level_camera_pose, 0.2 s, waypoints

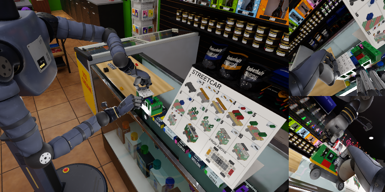R -3 609 799, 87 36 33, 34 -93 13, 0, tips 21 44 80, 17 48 125, 6 43 74, -10 40 66, -22 39 60. L -5 576 866, 2 100 0, -88 2 -48, 0, tips 18 -42 103, 19 -54 103, 7 -43 67, -10 -40 59, -21 -39 54. Base. Camera 674, 0 58 82, 100 0 0
R499652450587536533534407513000t500500500i500500500m500500500r500500500l500500500 L499644466502600500412502452000t500500500i500500500m500500500r500500500l500500500 B500500500

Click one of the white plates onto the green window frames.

R500654450587538533535407513000t500501500i502490496 L498645466500600500412500452000t501495498i501506499m500500497r500499498l500500499
